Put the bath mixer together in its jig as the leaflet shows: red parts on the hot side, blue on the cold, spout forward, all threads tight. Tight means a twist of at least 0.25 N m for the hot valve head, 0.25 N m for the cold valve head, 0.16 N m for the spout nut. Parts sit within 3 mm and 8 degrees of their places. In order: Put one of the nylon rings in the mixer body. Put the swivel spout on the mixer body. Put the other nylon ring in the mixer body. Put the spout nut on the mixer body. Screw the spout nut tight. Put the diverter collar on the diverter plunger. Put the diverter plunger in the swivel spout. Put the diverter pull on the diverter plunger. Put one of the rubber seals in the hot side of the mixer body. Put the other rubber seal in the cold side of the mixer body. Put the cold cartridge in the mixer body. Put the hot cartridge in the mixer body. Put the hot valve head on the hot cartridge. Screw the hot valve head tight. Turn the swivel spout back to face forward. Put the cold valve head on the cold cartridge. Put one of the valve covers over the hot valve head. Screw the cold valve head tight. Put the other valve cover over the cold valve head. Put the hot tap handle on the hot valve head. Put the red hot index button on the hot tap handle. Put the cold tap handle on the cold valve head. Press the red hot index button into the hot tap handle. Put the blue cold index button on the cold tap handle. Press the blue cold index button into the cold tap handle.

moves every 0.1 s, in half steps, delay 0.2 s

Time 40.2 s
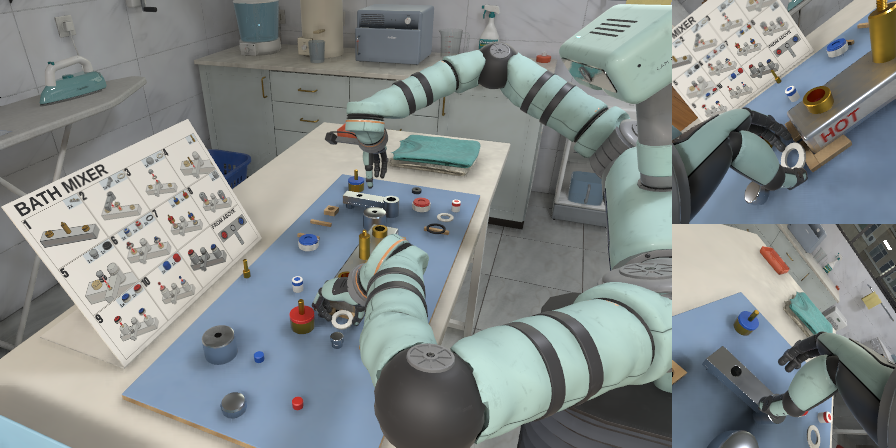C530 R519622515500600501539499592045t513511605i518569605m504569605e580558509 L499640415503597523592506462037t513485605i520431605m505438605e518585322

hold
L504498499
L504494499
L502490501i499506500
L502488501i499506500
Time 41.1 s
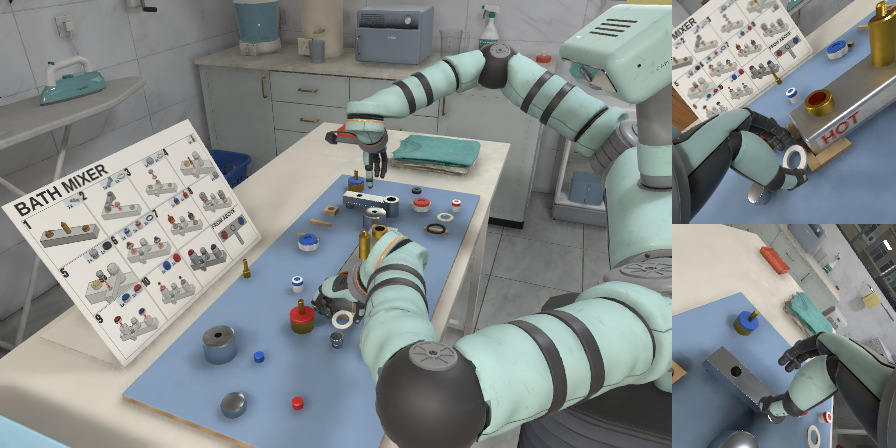C530 R519622515500600501539499592045t513511605i518569605m504569605e580558509 L500638415504597523592505461033t513485604i520441606m505438605e518584321

Li500506500
Li500506500
Lt500498500i500502499
L502496499t500495500i500502499m500501500
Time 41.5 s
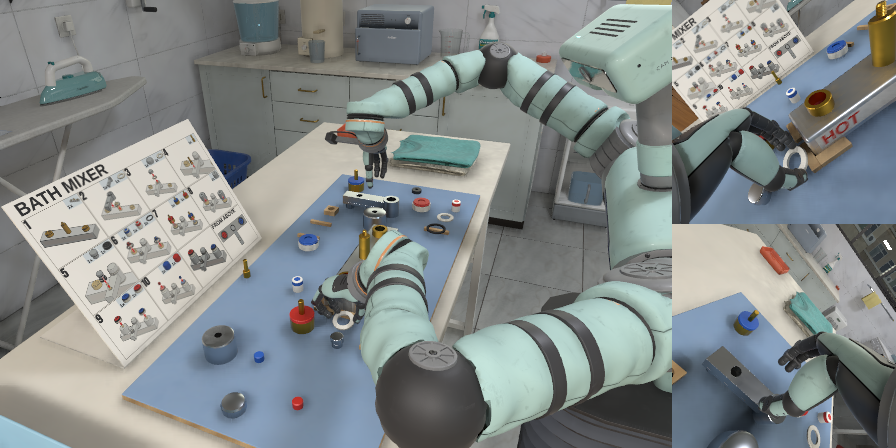C530 R519622515500600501539499592045t513511605i518569605m504569605e580558509 L500638415504597523592505461030t513485604i520448606m505438605e518584321

L502488499498502501500t500492499i499503499m500503500
L502480499494506500500t500493499i500498500m500503500
L504476499494506498500t500498500i500494500m500501500
L504476499494506498500t500502500i500491500
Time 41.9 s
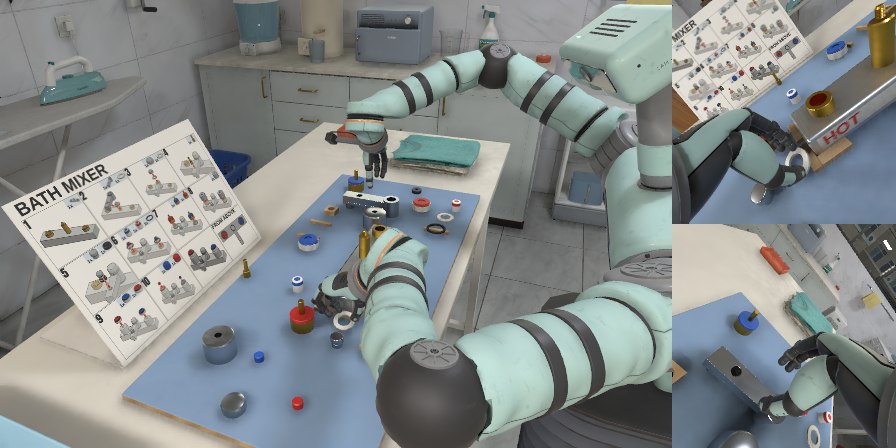C530 R519622515500600501539499592045t513511605i518569605m504569605e580558509 L500637414504598521592505460021t513479604i520451605m505439605e518583321

L502474499494506498500t500509501i500486501m500494501
L503476497494506498500t500515500i500483500m500488500
L502484499t500516500i500483500m500486500
hold
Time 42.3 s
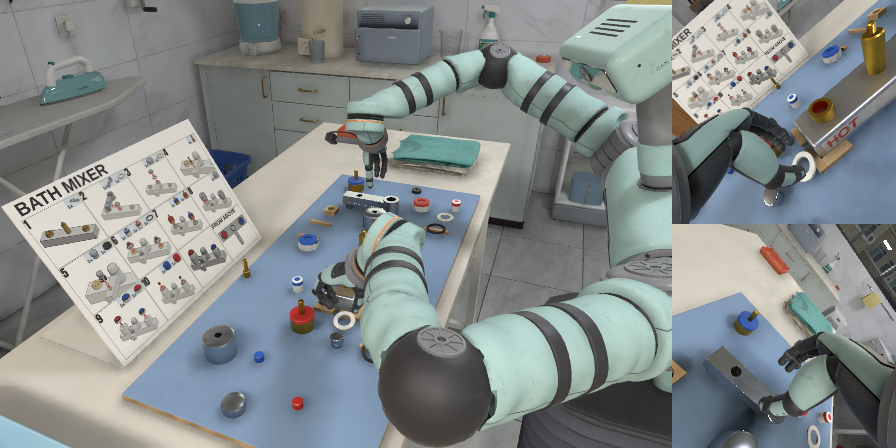C530 R519622515500600501539499592045t513511605i518569605m504569605e580558509 L500632414506598517590502456033t513483604i520439606m505437605e519580321

hold
hold
hold
L504496499t500502500i500498500m500504499
Lt500506500i497493500m499518493
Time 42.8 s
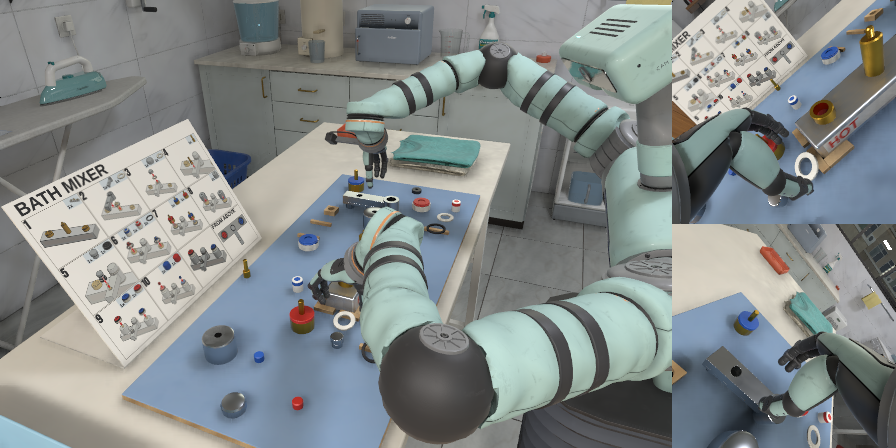C530 R519622515500600501539499592045t513511605i518569605m504569605e580558509 L500631414507599516589501455059t513496604i520425605m505425605e519579321

Lt500510500i495489500m499535475
Lt500511499i495490499m500532463
Lt500508499i496494499
hold
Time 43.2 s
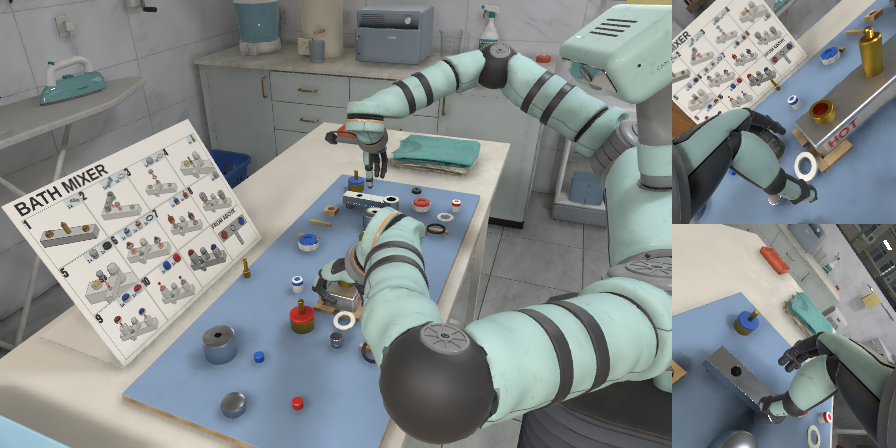C530 R519622515500600501539499592045t513511605i518569605m504569605e580558509 L500631414507599516589501455058t513505604i516415605m504454589e519579321

Lm501502494
Lm501500496
Lt500498501i499503501
L502498501t500496501i499504501m500499498
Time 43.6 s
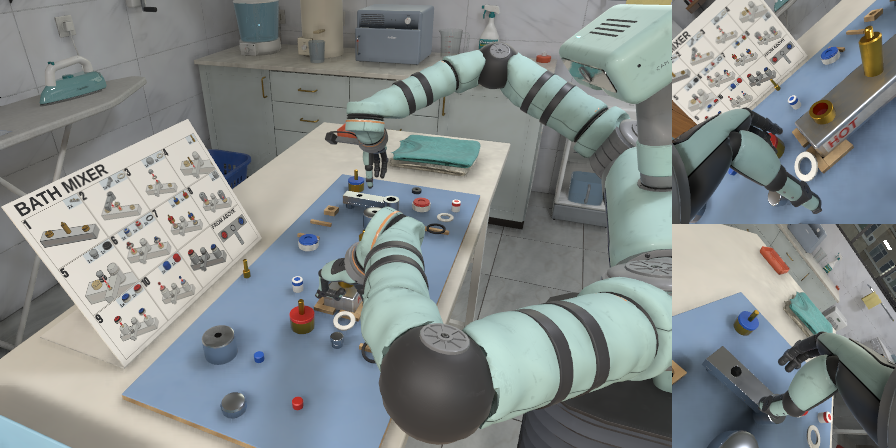C530 R519622515500600501539499592045t513511605i518569605m504569605e580558509 L500631414507599516589501455059t513510603i513413604m505464564e519579321

L500500500t500493501i500506499
Lt500491498
L502498499t500490493i500505494
Lt500490491i500509489
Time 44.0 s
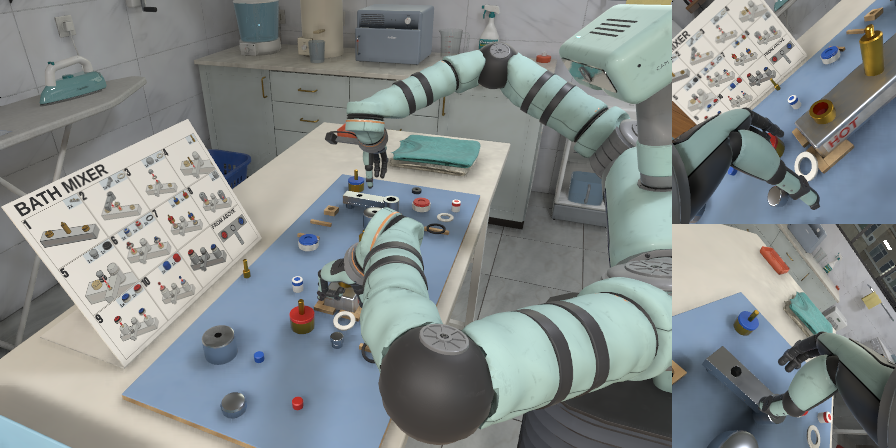C530 R519622515500600501539499592045t513511605i518569605m504569605e580558509 L500632414507599516589501455050t513505604i513420605m505463562e519579321

L504502501t499495493i500508490
L501514502i500503494m500501500
L501528504i500502496
L501534504
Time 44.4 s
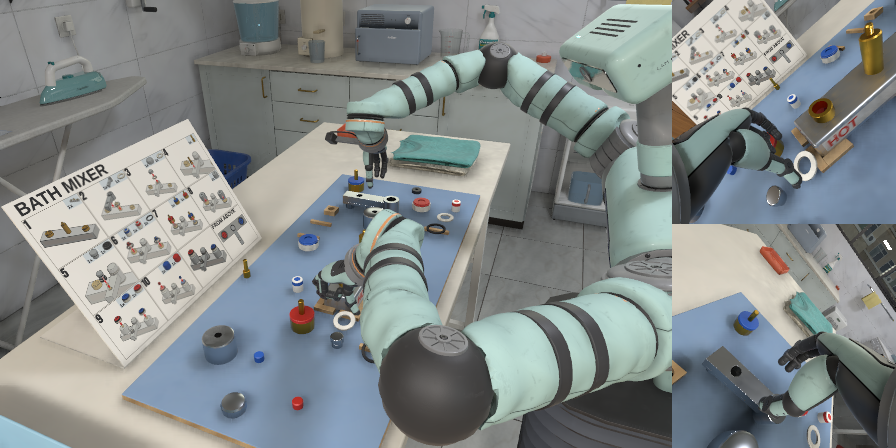C530 R519622515500600501539499592045t513511605i518569605m504569605e580558509 L500633414506599516589501455028t507486603i513429594m505461562e519579321

L501534502t500504491
L502524501t500499493e495510509
L502512501t500498500i500502500
L504506501t500499499i500499500
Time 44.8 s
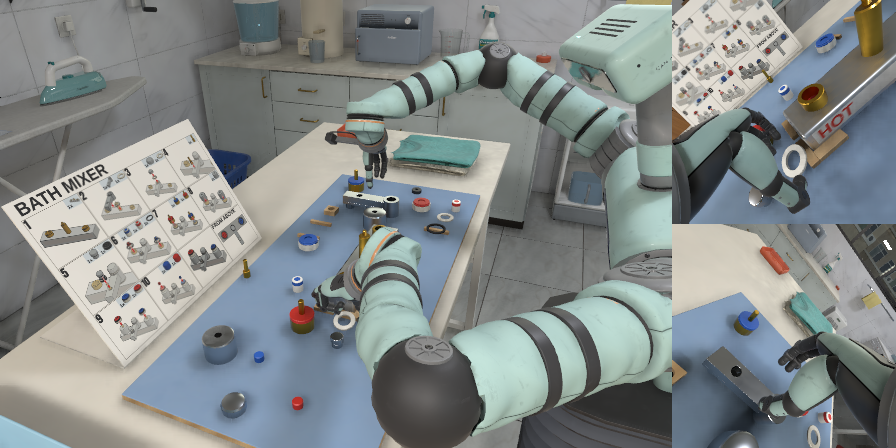C530 R518622515500600501539499592045t513511605i518569605m504569605e580558509 L500640415507599515589501455034t513494595i513431591m505464562e518583323

L504506499t500499498i500499500
L502502499
hold
hold
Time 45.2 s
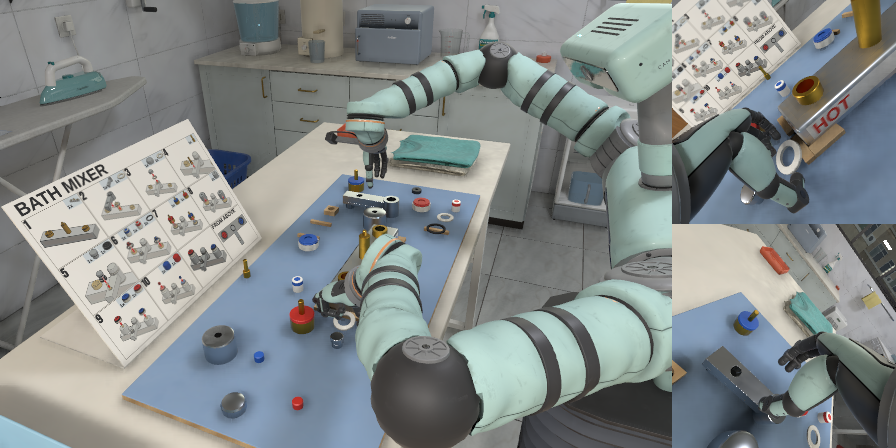C530 R519622515500600501539499592045t513511605i518569605m504569605e580558509 L500643415507599516589501455031t513491592i513431591m505464562e517584323

hold
L502496499
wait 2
Lt500497499i500503500
Lt500495499i500505500
hold
Lt501495500i501505500
Li501505500
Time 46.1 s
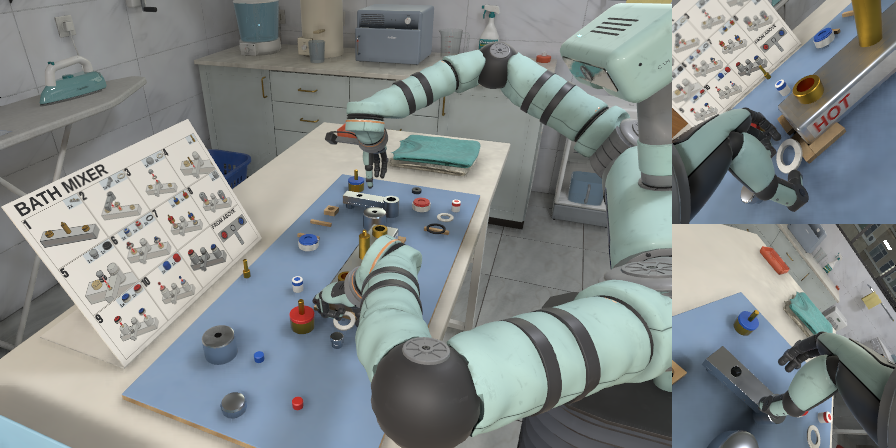C530 R519622515500600501539499592045t513511605i518569605m504569605e580558509 L500643414507599516589501455026t513488590i513434591m505464562e518584323

Li501505500
Lt500498500i500505500
Lt500502500i500501500
Lt500501500m500500499
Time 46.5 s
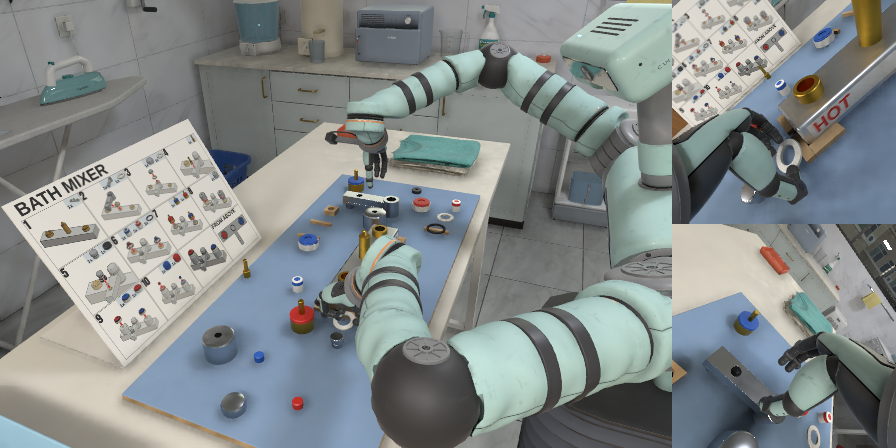C530 R519622515500600501539499592045t513511605i518569605m504569605e580558509 L500643414507599516589501455020t514484591i514439591m505464562e518584323

Li501502500m500500498
Lt500499500i500502500
Lm500500498
hold
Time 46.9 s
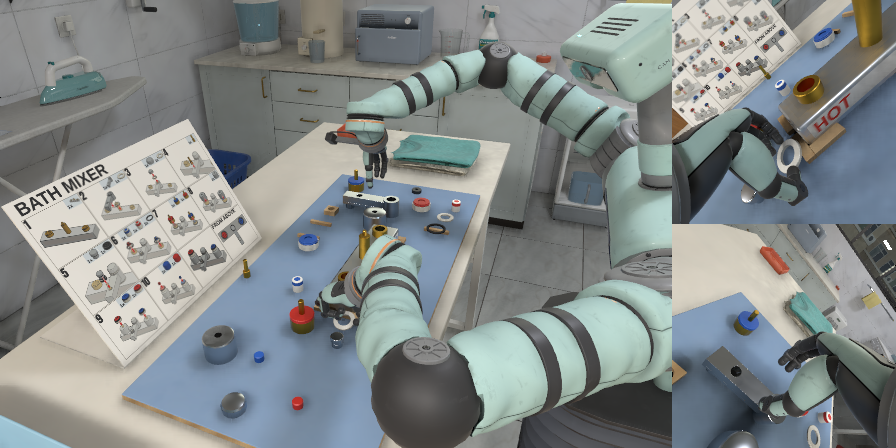C530 R519622515500600501539499592045t513511605i518569605m504569605e580558509 L500643414507599516589501455021t514485591i514440591m505463561e518584323

L504496499
L504494499
L502490501
L502488501
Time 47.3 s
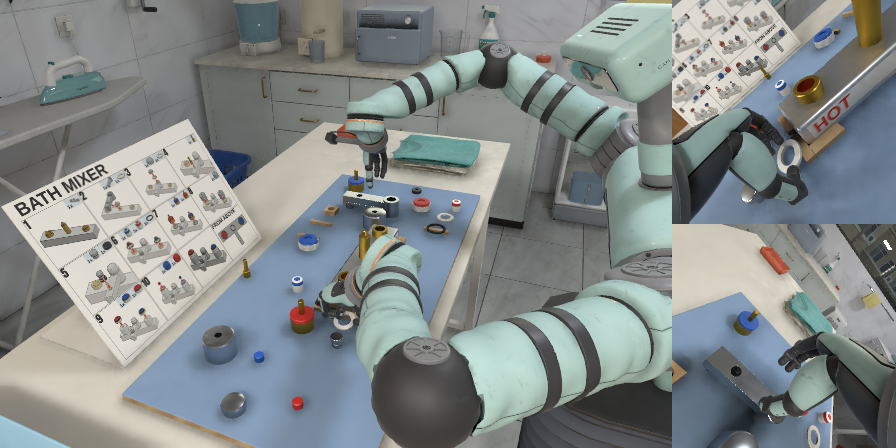C530 R519622515500600501539499592045t513511605i518569605m504569605e580558509 L500642414507599516589501455020t514485591i514440592m505463559e518584323

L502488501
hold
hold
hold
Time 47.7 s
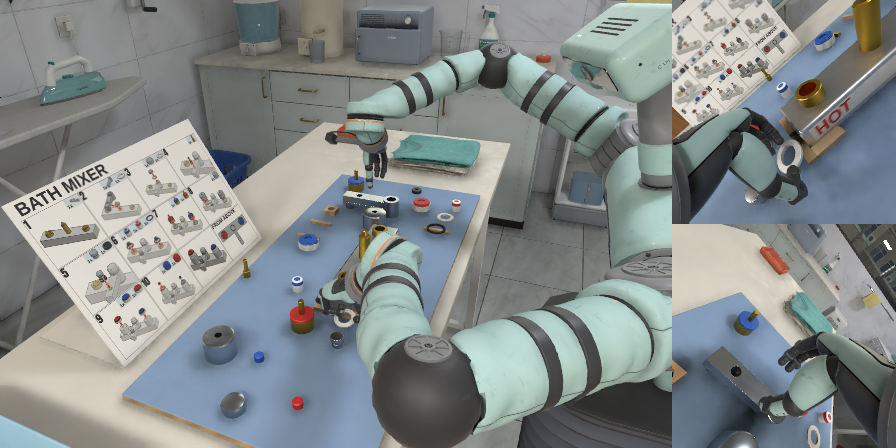C530 R519622515500600501539499592045t513511605i518569605m504569605e580558509 L500641414506599516589501455020t514485591i514440592m505463559e518583323

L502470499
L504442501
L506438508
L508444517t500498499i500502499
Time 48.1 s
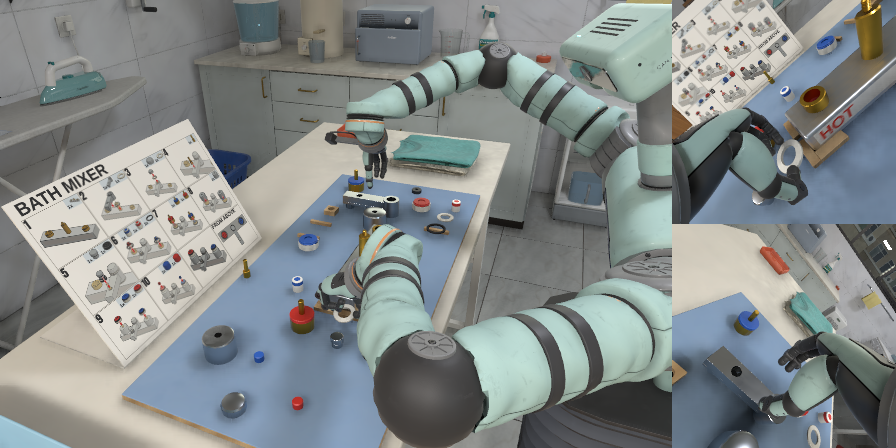C530 R518622515500600501539499592045t513511605i518569605m504569605e580558509 L500636414507599516589501455020t514485591i514440592m505463559e518582323

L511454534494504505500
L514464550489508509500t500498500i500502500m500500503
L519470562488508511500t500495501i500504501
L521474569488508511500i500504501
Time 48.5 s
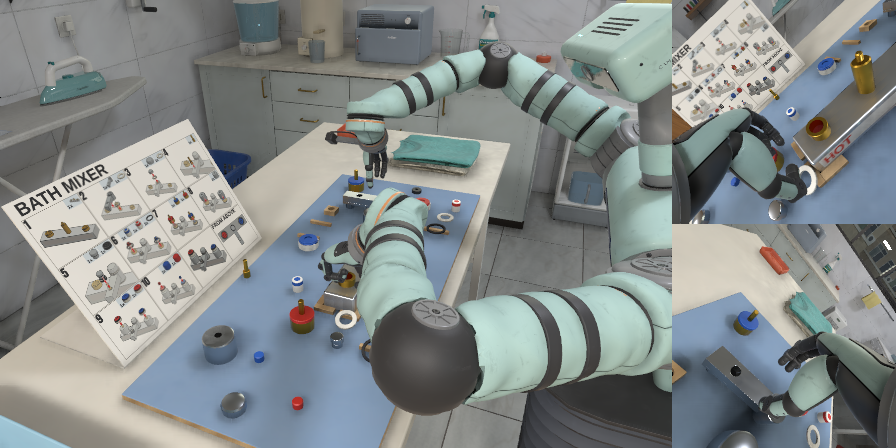C530 R519622515500600501539499592045t513511605i518569605m504569605e580558509 L502626420504599513588502453017t514483590i514442591m505464560e517576326

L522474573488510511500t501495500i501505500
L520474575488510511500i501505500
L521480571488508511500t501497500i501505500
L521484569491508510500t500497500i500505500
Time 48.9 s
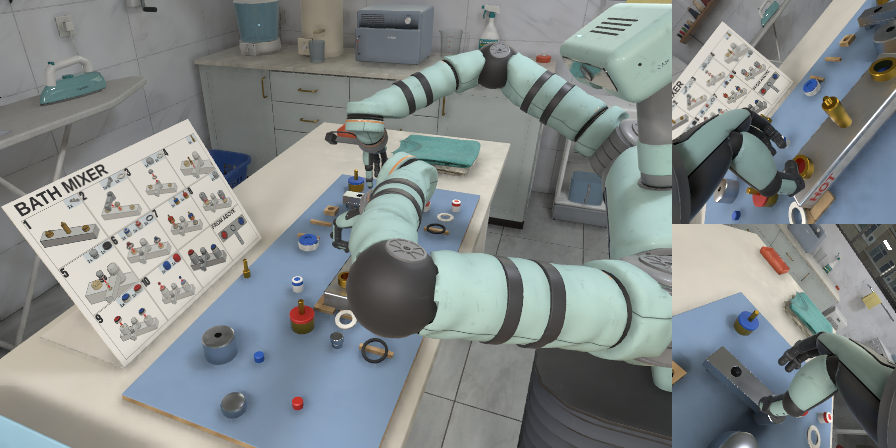C530 R519622515500600501539499592045t513511605i518569605m504569605e580558509 L505621435497600503584504446010t514478591i515447592m505464562e513572344

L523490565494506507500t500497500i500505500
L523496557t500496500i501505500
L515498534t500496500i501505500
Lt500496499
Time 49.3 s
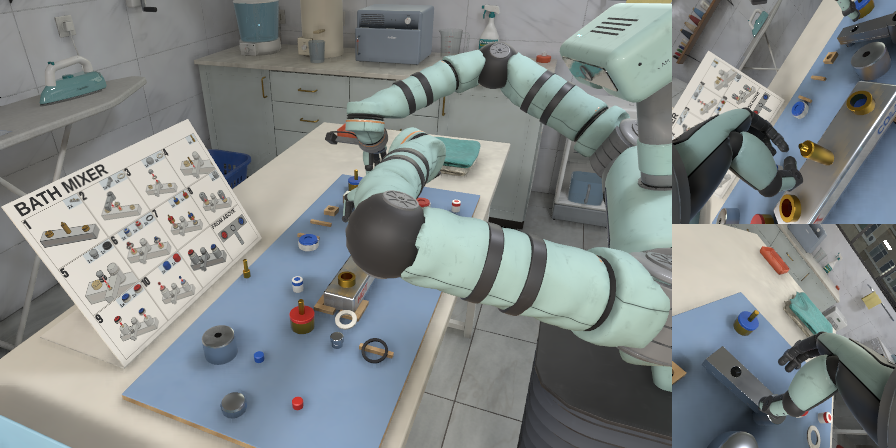C530 R519622515500600501539499592045t513511605i518569605m504569605e580558509 L509618450492600496581505442003t515474591i515453592m505464562e513569363

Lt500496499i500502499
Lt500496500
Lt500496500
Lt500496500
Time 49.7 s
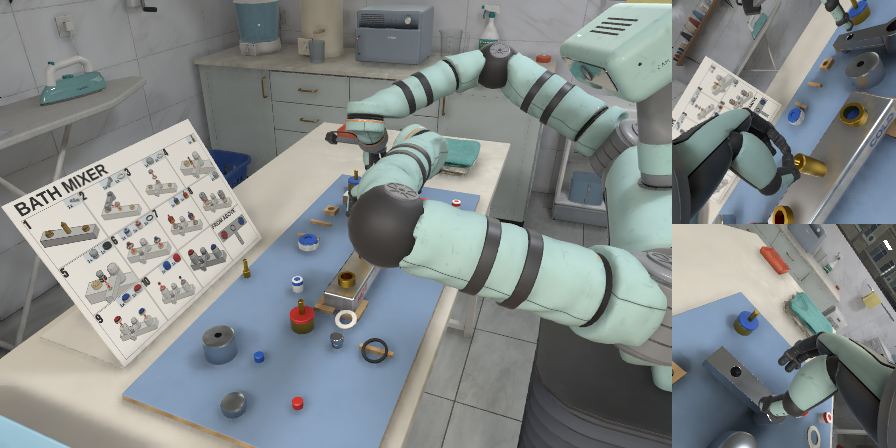C530 R519622515500600501539499592045t513511605i518569605m504569605e580558509 L511618453491600497581505442000t515469590i516457592m505464562e514569368

L496498484t500495500
L489498459t501496498i501504498m500500499
L485500439505494497500t501498498i501503498
L483506430510488493500t500504499i499497499m500500499
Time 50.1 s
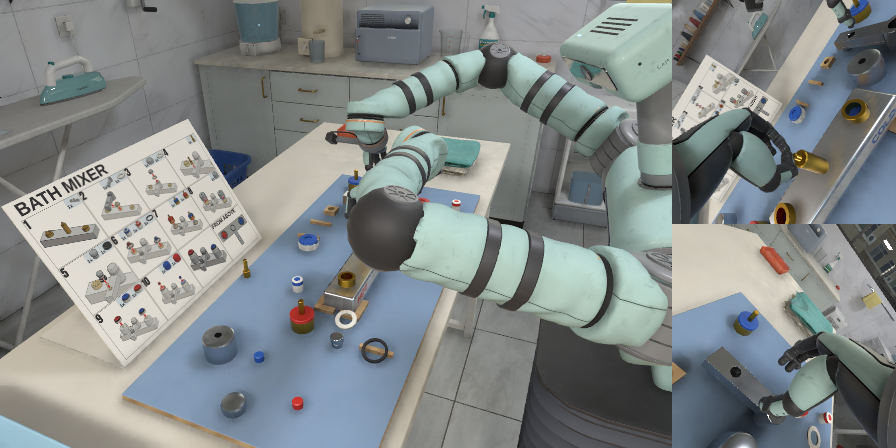C530 R519622516500600500539500592045t513511605i518569605m504569605e580558509 L509619449491600497581505442000t515466591i516457592m505463562e513569364

L482510426514484489500i499495500m500500501
L485512425516480488500t500509502i499489501
L485514425514480487500t500504501i499494501
L484514427513482485500t500508500i499492500
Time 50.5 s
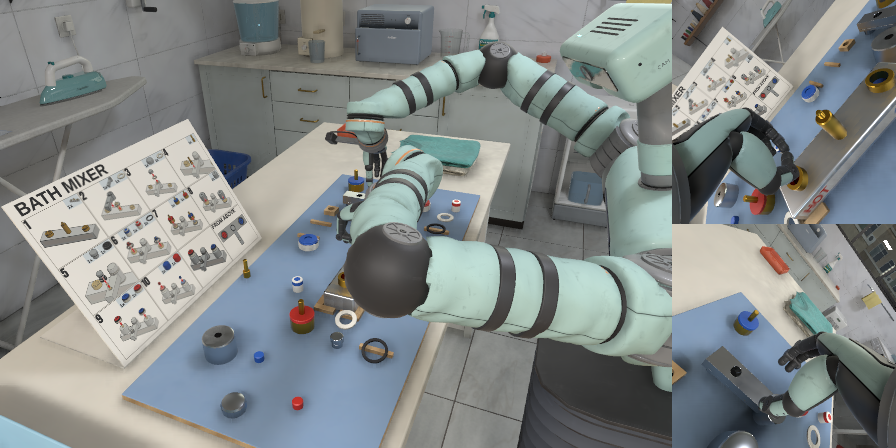C530 R519622515500600500539499592045t513511605i518569605m504569605e580558509 L506621435497600505587505451000t515469590i516453591m505464562e512571350

L484516427513482485500t500503499i499497500e521510421
L484516427515482486500t499508500i499493500
L488512442510486488500t499510501i499489500
L495504474504492495500t498514502i498485501
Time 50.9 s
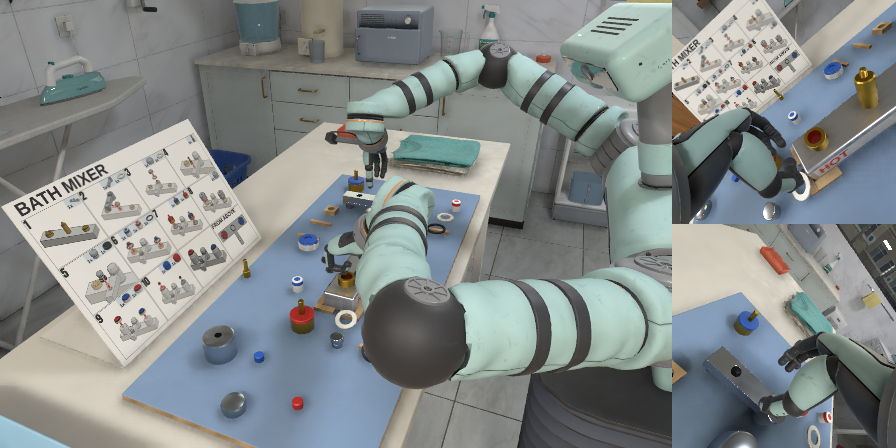C530 R518622515500600500539499592045t513511605i518569605m504569605e580558509 L502625419506598517593500464009t515476590i515445592m505463563e516574331

Lt499515507i499483508
Lt499515511i499484512
Lt500512510
L502496499
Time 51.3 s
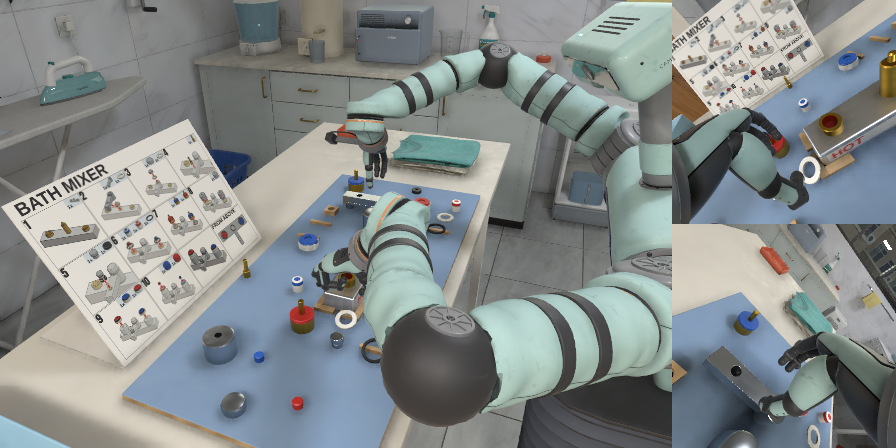C530 R518622515500600501539499592045t513511605i518569605m504569605e580558509 L501626414509597521595498469035t513492596i513426598m505463563e519575323

Lt500501501
Lt500501500i501499500m500500503
L502498501t500504501i503496501m499496519
Lt500506501i505493501m499476537
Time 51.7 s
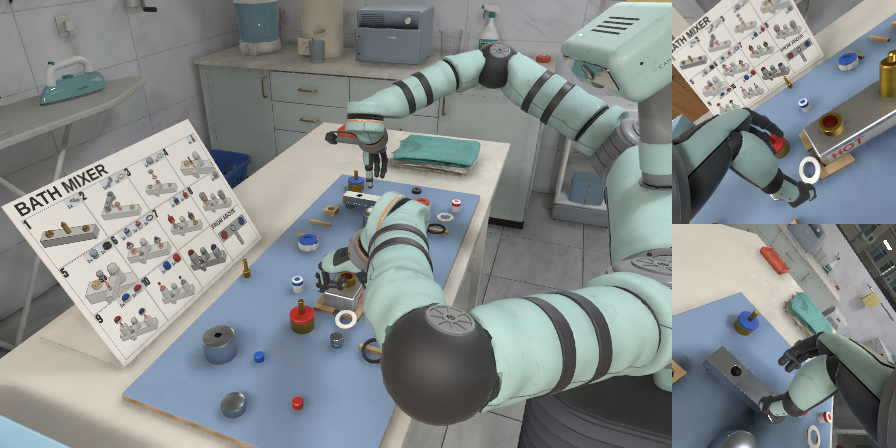C530 R519622515500600501539499592045t513511605i518569605m504569605e580558509 L501626414509597520595498469047t513501604i512419604m505464563e520575323

Lt500507500i505494500m500456536
Lt500505499i505497500m501456522
Lm501469506
Lm501485500
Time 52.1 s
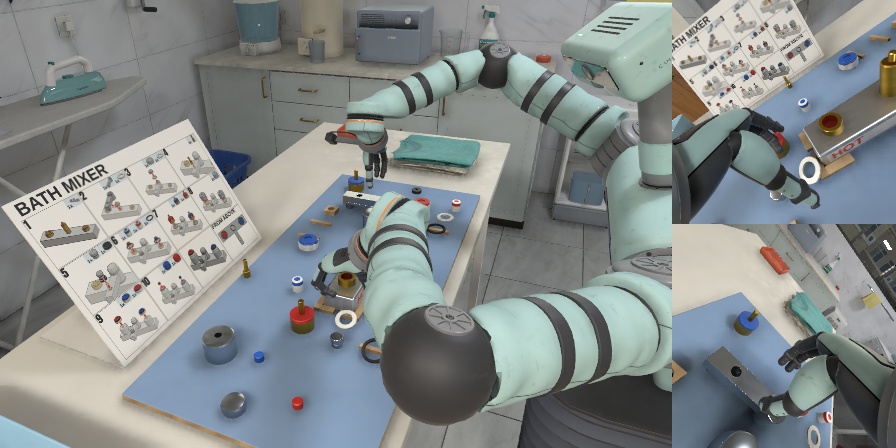C530 R519622515500600501539499592045t513511605i518569605m504569605e580558509 L501626414509597520595498469077t513509604i519412605m505426605e519575323

hold
L502498501t500498501i500503501m500502500
L502506501t500496501i500505500m500505500
L504514501t500494501i500507500m500507500
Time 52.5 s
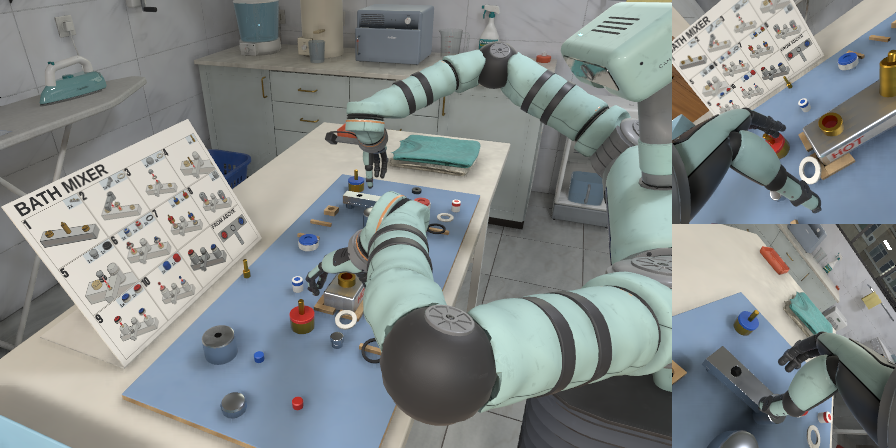C530 R519622515500600501539499592045t513511605i518569605m504569605e580558509 L501626414509597520595498469080t513510603i520413605m505411605e519575323

L504518501t500489501i500509500m500510500
L504520501t500490501i500506499m500512500
L504518501t500492499i500507499m500510500
L504516499t500494499i500502500m500505500
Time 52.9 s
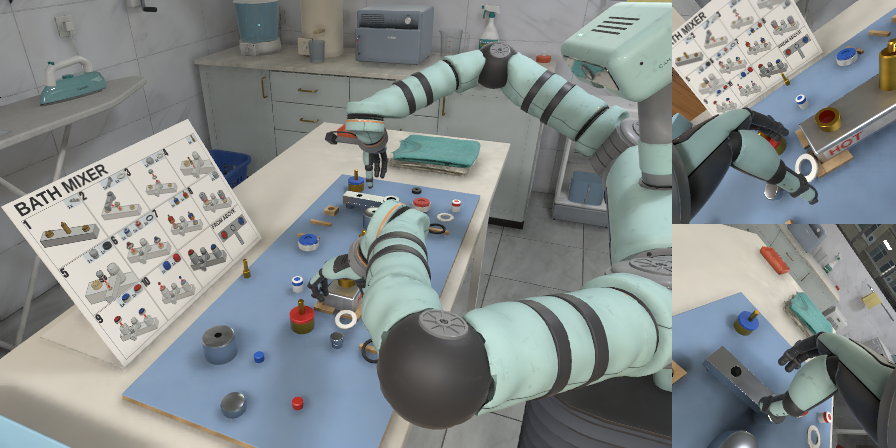C530 R519622515500600501539499592045t513511605i518569605m504569605e580558509 L501631414509597520595498469062t513499606i520424606m505424606e519577323

L502516499t500500499i500503500m500502500
L502514499t500497500i500502500m500501500
L502514501t500496500m500503500
L502512501t500499500i500500499m500501500
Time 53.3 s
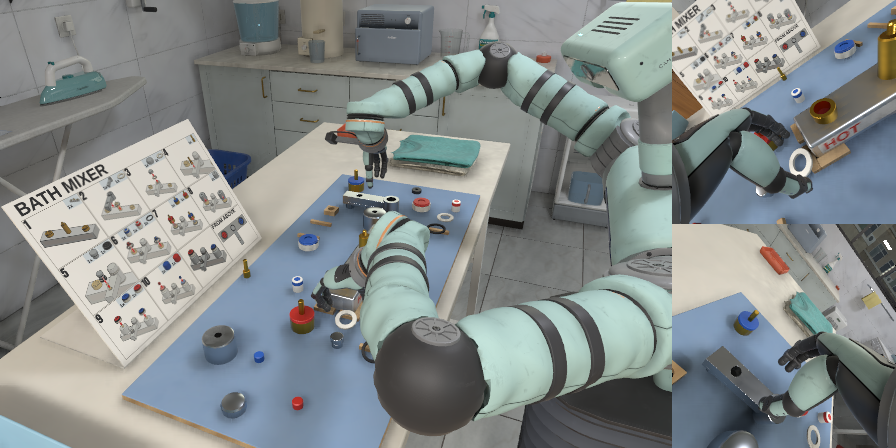C530 R519622515500600501539499592045t513511605i518569605m504569605e580558509 L501635414509598520595498469053t513495605i520428606m505429606e518579323

L502506499t500496500i500502500m500502500
Lt500500499i500501500m500499500
hold
Lt500501500
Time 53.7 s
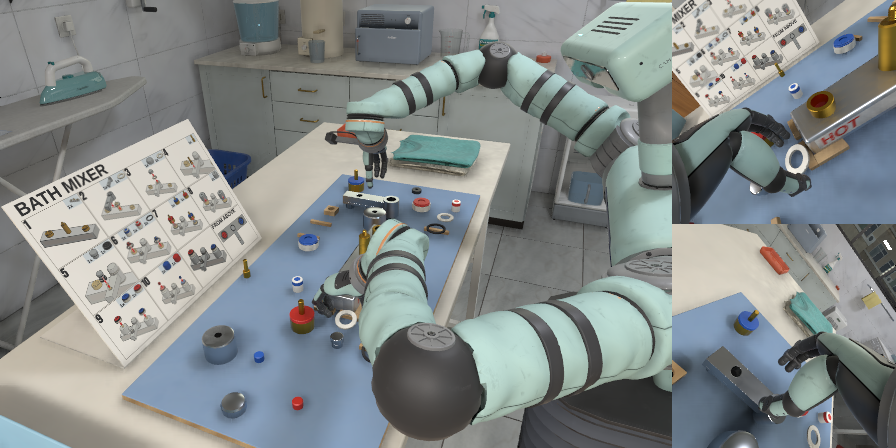C530 R518622515500600501539499592045t513511605i518569605m504569605e580558509 L501637414509598520595498469048t513491605i520430605m505431606e518581324

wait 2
L501500502497498503500t500499500i500501500m500501500
L501504502496496505500t500497500i500502500m500503500
L501504502496496505500t500495500
L503504503494496505500t500498500
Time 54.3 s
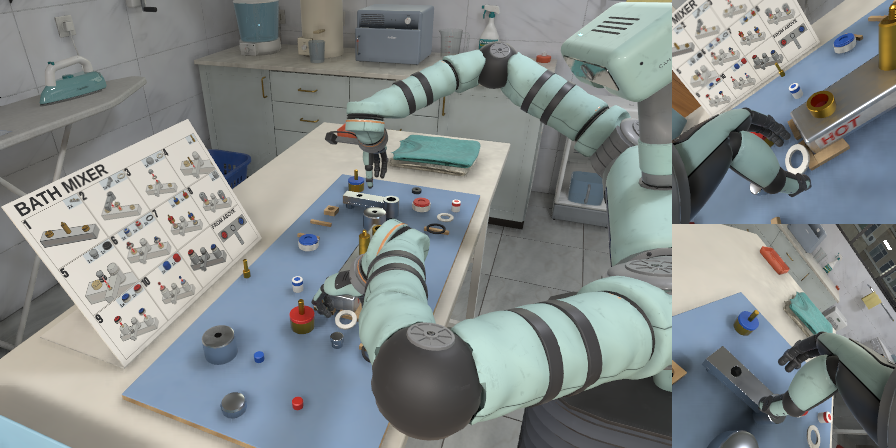C530 R519622515500600501539499592045t513511605i518569605m504569605e580558509 L501637414507598519595499470049t513492604i520430605m505430606e517581325

L503506503t500495500i500503500m500503499
L502508501t500501500i500501500m500500499
L502504501499500502500t500501500
L502498501m500499500
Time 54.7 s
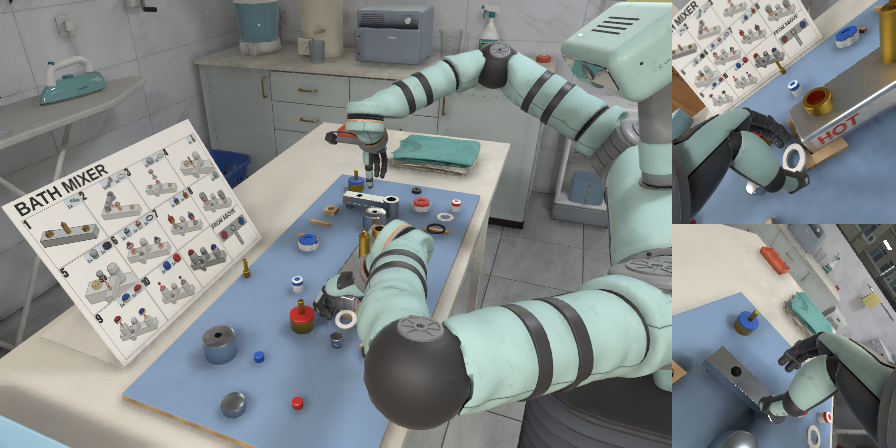C530 R519622515500600501539499592045t513511605i518569605m504569605e580558509 L501639415504598517596500472041t513487604i520433605m505433605e516582327

hold
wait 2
Lt500497500i500501500
Lt500493500i500503500m500503500
Lt500490499i500505500m500504500
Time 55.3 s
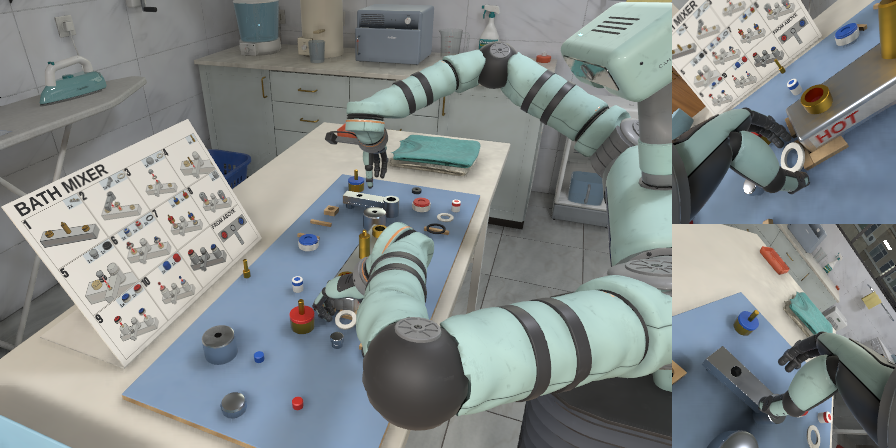C530 R519622515500600501539499592045t513511605i518569605m504569605e580558509 L501640415504599517596501472043t513489604i520433605m505432605e516582327

L504496499t500490498i500506499m500505499
L504496499502504499500t500504500i500499500m500500501
L502498499504512499500
L501498498504512499500t500506501i500498500
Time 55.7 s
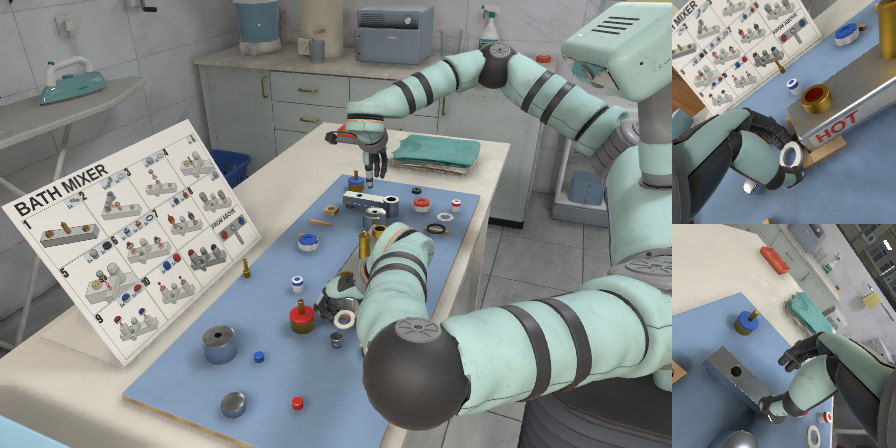C530 R519622515500600501539499592045t513511605i518569605m504569605e580558509 L501640415504598517596501471033t513482604i520436605m505435605e516582327

Lt500503500
Lt500501500
Lt500499500i501499500
Lt500499500
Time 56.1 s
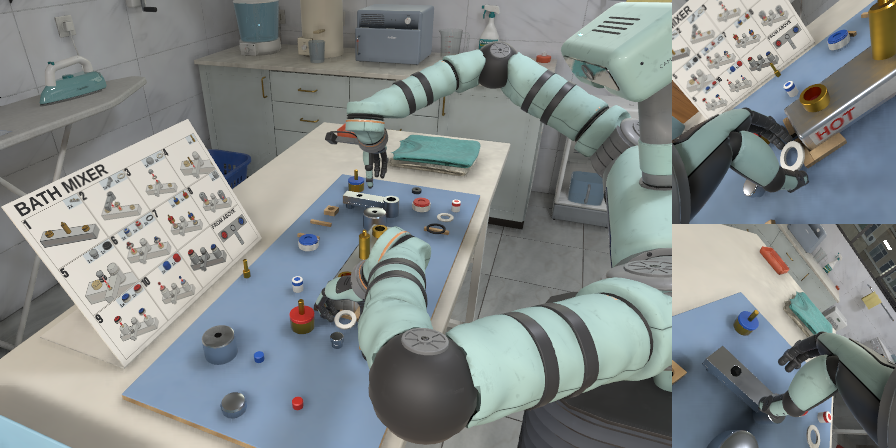C530 R519622515500600501539499592045t513511605i518569605m504569605e580558509 L501640415506598519594501466039t513487604i520436605m505435606e517583324

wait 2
Lt500495500i500504500m500506499
hold
Lt500495500i500505500m500506500
Lt500499500i499500500m500501500
Lt500496499i499501500m500502499
hold
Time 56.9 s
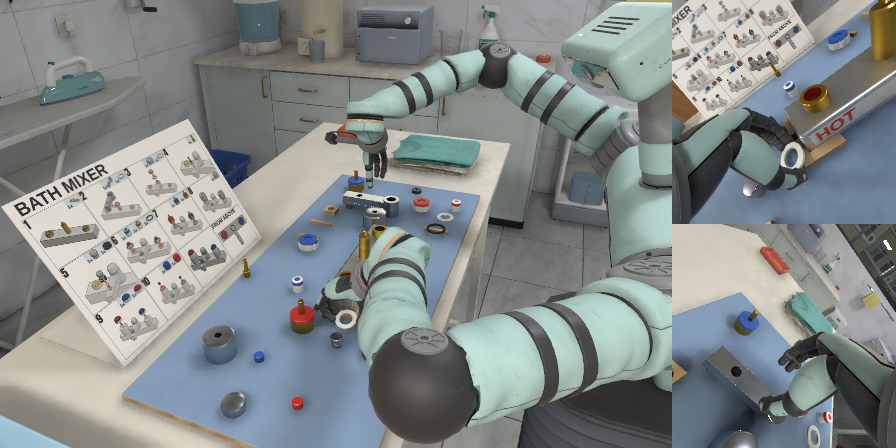C530 R519622515500600501539499592045t513511605i518569605m504569605e580558509 L501640415506598519594501466033t513484605i520439605m505438605e517583324

Lt500495499i500502500m500503499
hold
hold
L502500499
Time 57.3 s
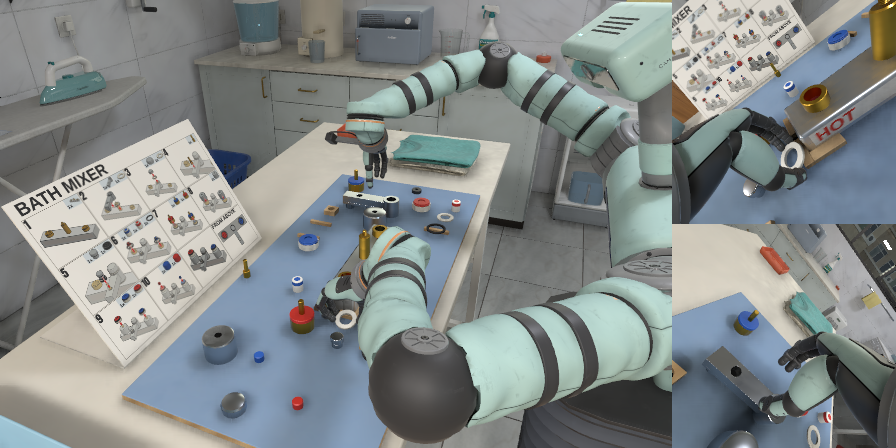C530 R519622515500600501539499592045t513511605i518569605m504569605e580558509 L501640415506598519594501466033t513484604i520438605m505438605e517583324

L502502501t500496500
Lt500497500m500502500
hold
Li500501500
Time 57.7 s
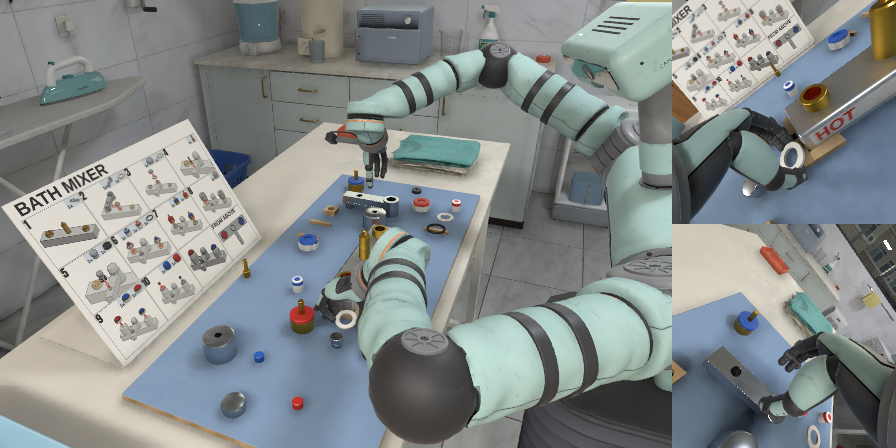C530 R519622515500600501539499592045t513511605i518569605m504569605e580558509 L501640415506598519594501466033t513484604i520439605m505439605e517583324

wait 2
L504496499
L504490499
L502488499
L502486499
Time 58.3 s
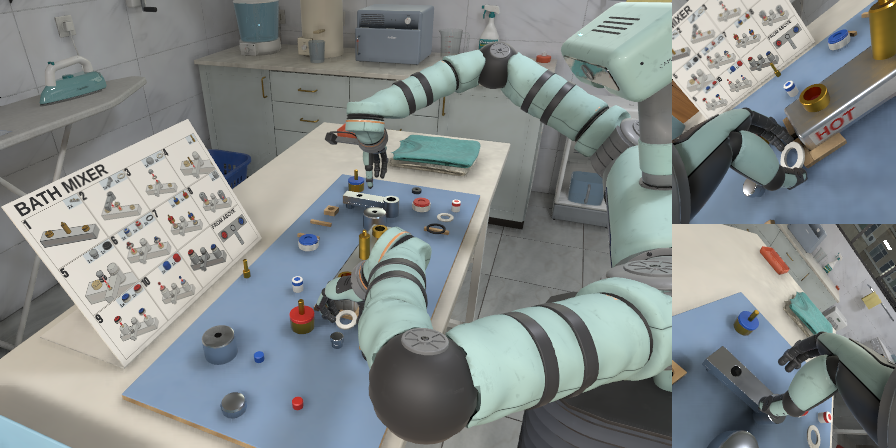C530 R518622515500600501539499592045t513511605i518569605m504569605e580558509 L501640415506598519594501466033t513484605i520438606m505438606e517583324

hold
hold
hold
L503500497510500495500
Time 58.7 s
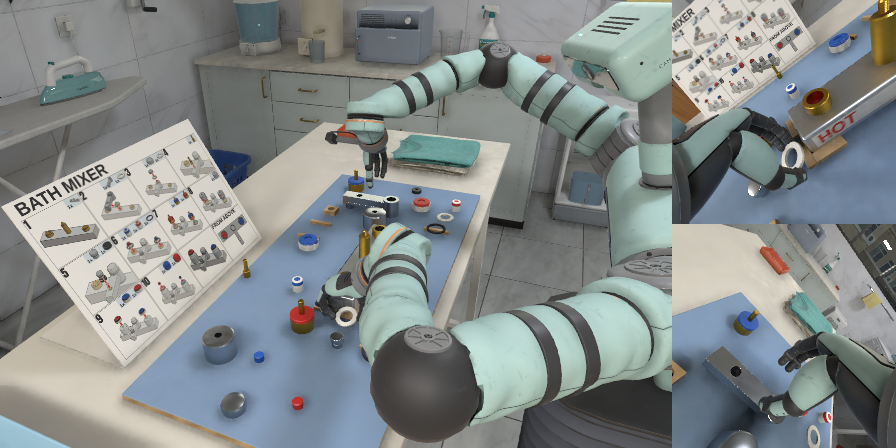C530 R519622515500600501539499592045t513511605i518569605m504569605e580558509 L501638415506598519594501466033t513484605i520438606m505438606e517582324

L502502494522500490500
L503502490526502489500
L503502490524502488500
L503502497515500492500
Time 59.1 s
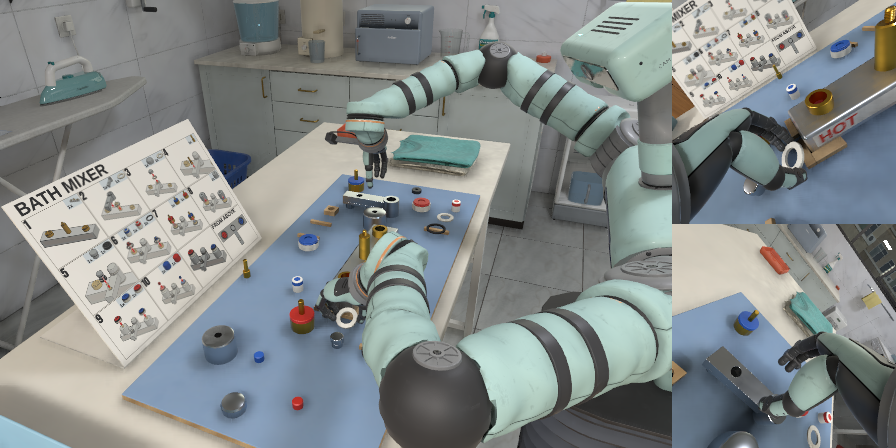C530 R519622515500600501539499592045t513511605i518569605m504569605e580558509 L501639414512594531594500466033t513484605i520438606m505438606e520584318

L502502501
hold
hold
hold
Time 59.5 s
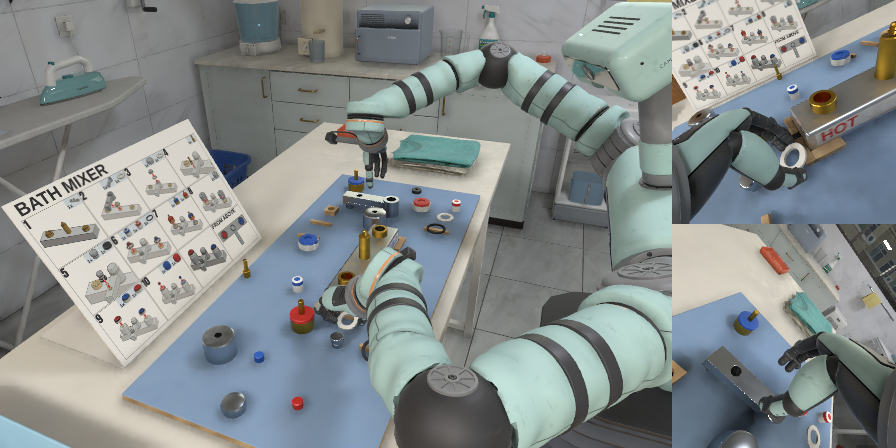C530 R519622515500600501539499592045t513511605i518569605m504569605e580558509 L501640413515592537594499465032t513484605i520439606m505438605e522585316

L503496505t500489498i499504499m500505498
L501494511t501478494i499510497m500511496
L502494509t502471491i499513497m499514495
Lt501478494i499508498m500511497
Lt500494499i500501500m500504499
